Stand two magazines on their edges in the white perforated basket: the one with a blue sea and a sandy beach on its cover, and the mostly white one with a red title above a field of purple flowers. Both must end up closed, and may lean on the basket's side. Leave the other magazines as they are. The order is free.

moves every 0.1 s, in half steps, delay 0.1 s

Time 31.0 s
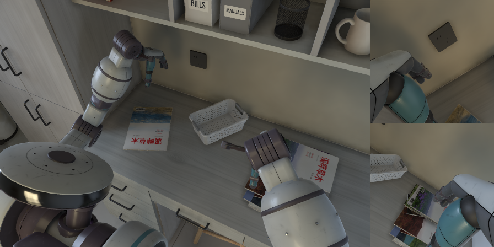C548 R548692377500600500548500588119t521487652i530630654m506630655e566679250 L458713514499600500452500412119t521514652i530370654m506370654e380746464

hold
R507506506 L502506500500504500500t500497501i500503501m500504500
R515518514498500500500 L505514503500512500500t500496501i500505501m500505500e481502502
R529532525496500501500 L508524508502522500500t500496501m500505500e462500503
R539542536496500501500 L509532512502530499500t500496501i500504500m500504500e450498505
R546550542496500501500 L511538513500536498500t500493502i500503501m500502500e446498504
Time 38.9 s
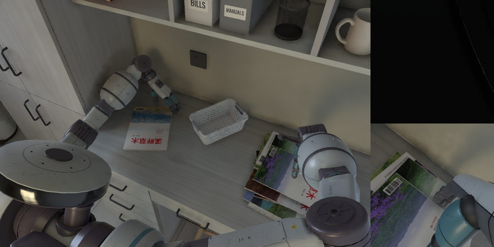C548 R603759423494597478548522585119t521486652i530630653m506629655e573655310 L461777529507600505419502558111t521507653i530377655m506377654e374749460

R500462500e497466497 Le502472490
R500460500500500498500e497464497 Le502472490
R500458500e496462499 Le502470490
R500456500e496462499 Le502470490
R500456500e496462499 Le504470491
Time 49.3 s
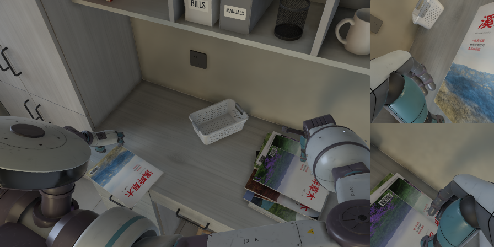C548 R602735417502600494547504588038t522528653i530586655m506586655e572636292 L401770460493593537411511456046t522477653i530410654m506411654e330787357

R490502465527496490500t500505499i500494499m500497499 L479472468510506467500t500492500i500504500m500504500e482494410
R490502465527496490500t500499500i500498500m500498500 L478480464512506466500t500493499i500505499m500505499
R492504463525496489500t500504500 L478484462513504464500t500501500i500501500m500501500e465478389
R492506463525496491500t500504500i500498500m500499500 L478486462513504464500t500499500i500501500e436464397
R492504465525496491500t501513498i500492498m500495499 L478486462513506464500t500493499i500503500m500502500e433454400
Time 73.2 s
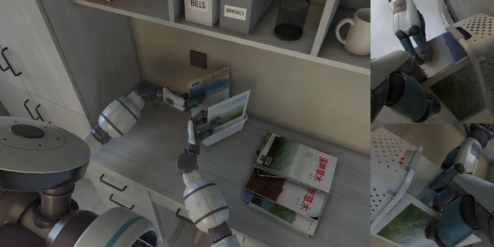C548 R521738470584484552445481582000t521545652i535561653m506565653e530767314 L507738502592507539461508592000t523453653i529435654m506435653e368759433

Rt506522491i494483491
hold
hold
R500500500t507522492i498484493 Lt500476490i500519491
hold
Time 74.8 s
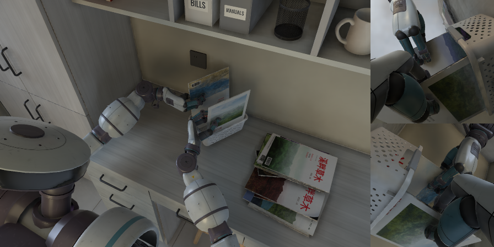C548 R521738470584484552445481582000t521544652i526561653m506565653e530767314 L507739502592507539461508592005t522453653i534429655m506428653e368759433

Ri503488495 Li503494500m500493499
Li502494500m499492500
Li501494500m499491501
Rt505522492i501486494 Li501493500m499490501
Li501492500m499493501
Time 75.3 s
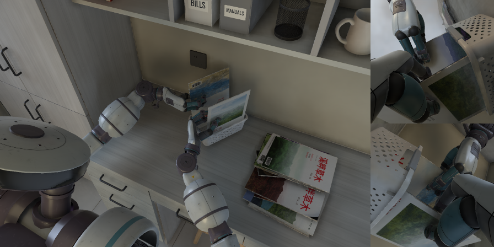C548 R521738470584484552445481582000t522545652i528562653m506565653e530767314 L507738502592507539461507592015t522453653i538420655m505416653e367759433

Li501493500
hold
hold
hold
Rt501500500i499506501m500507500
Rt501500500m501507500
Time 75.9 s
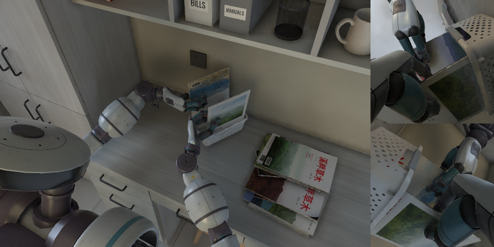C548 R521738470584484552445481582001t522545652i528565654m506568653e530767314 L507738502592507539461507592021t522454653i539413655m505412653e368759433

Rt500501500i498506501m502507500
Ri498506500m501507499
Rt499500500i499506500m500507499
Ri501506501m499508500
Ri501509501m499510501
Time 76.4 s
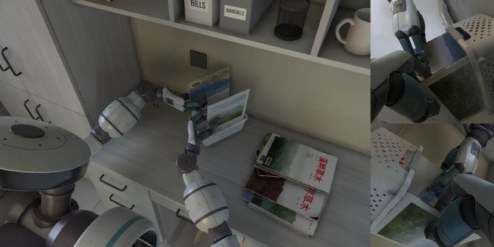C548 R521738470584484552445481582011t522545652i527574655m507580653e530767314 L507739502592507539461507592021t522454653i539413655m505412653e368759433

Ri501510501m499510502
Ri500509501
Ri500510501
hold
hold
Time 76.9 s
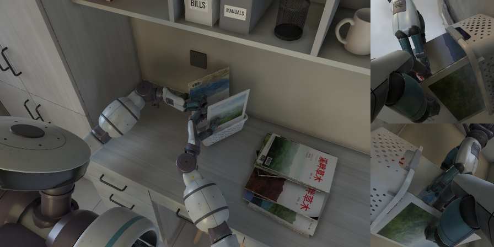C548 R521738470584484552445481582023t522545652i527587656m506588654e530767314 L507739502592507539461507592021t522454653i539413655m505412653e368759433

R500500498i500501500 L500500502
R503500497 L497500503
R503500495m500501500 L497500505
R503500495 L497500505
R503500495 L497500505
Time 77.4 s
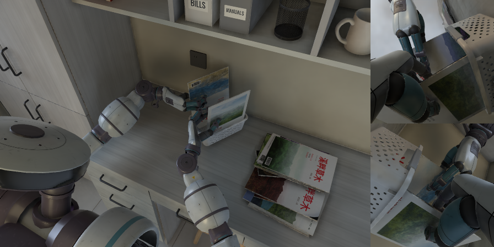C548 R522738469584484552445481582024t522544652i527589656m506589654e530767313 L506738503592507539461508592021t522454653i539413655m505412653e367759433

R503500495 L497500505
R503500495 L499500506
R503500495 L499500504
R503500495 L497500503
R503500495 L497500505
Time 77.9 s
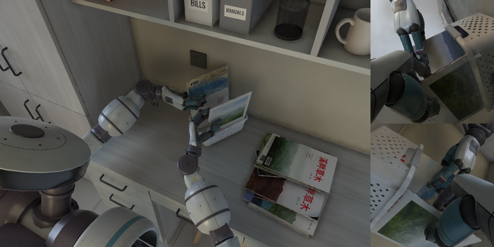C548 R522738467584484552445481582024t522544652i527589656m506589654e531767312 L505738504592507539461507592021t522454653i539413655m505412653e368758434

R501500494 L497500505
R501500494 L497500505
R503500495 L497500505
R503500495 L497500505
R503500495i501501500 L497500503
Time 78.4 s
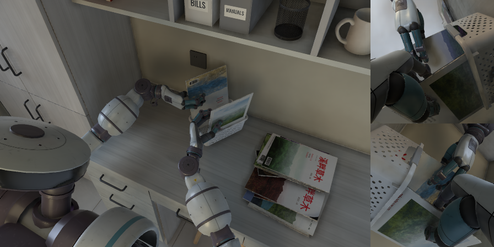C548 R523738466584484552445481582024t522544652i527589656m506589654e532766310 L505738505592507539461507592021t522454653i539413655m505412653e368758434

R503500495 L497500503
R503500495i501501499m500501500 L499500506i499499500m500499500
R503500495i501502499m500502500 L499500506i496497500m501498501
R503500495i501502499 L497500505m501497501
R503500495 Li496497500
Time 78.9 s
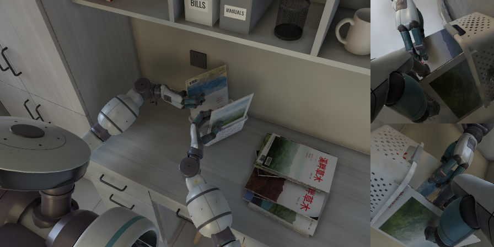C548 R524738464584484552445481582026t522545652i529591655m506591654e532766308 L504739507592507539461507592023t522453653i535410655m506410654e368757435

Ri501501499 L497498503i496498499
Li496499499m500499500
L500500502
Rm499501500
Li499500500
R493498496 L493498496
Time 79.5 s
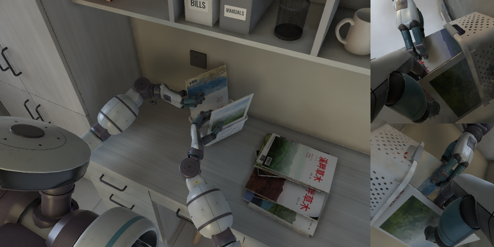C548 R524738464584484552445481582026t522545652i530591654m506592654e532766308 L504738507592507539461507592024t522453653i530409654m506409654e368757435

R484496490 L483496492
R472494481 L468494486
R463490475e496504493 L459490482
R454488471 L450488476
R448486469 L445488473e440508486
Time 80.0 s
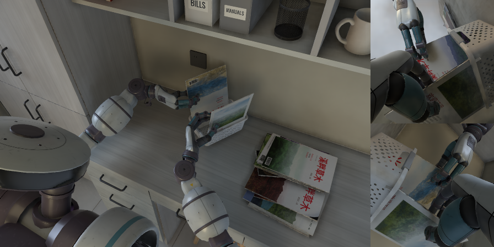C548 R516736459584484552445481581027t522545652i530591654m505592654e531767306 L495736503592507539460507591024t522453653i530409654m506409654e359759432

R444488468 L441488472e438506485
R444484466 L441484472e440506484
R442482466 L441480470e443504482
R442476466 L441476470e443502482
R442466466 L441468470e442498484
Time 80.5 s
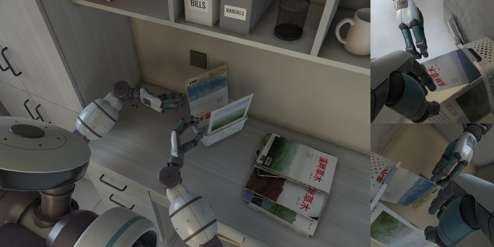C548 R501732450584484553445481581027t522545652i530591654m505592654e526771305 L479731495592507539460507591024t522453653i530409654m506409654e342760428

R444464468 L443464470e446494487
R455468475 L455468475e455494489
R467476482 L469476482
R484488490 L486490490
hold
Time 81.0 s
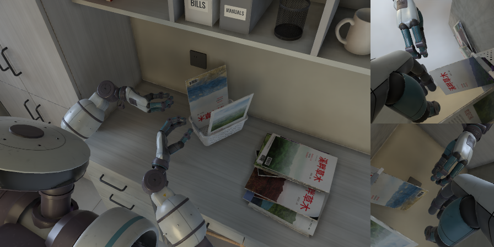C548 R490725444584484553445481581027t522545652i530591654m505592654e521774307 L469725489592507539460507592024t522453653i530409654m506409654e332759426

L500500500
hold
hold
R500500500
hold
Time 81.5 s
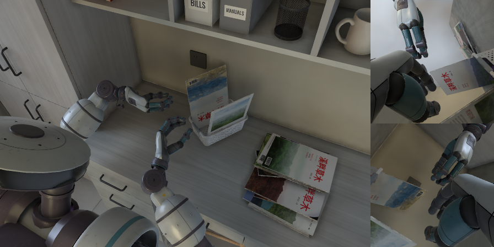C548 R491725444584484552445481581027t522545652i530591654m505592654e521774307 L469724489592507539461507592024t522453653i530409654m506409654e332759425

hold
hold
hold
hold
hold
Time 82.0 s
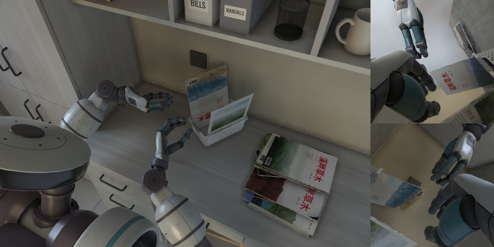C548 R491725444584484552445481581027t522545652i530591654m505592654e521774307 L469724489592507539461507592024t522453653i530409654m506409654e332759425

done
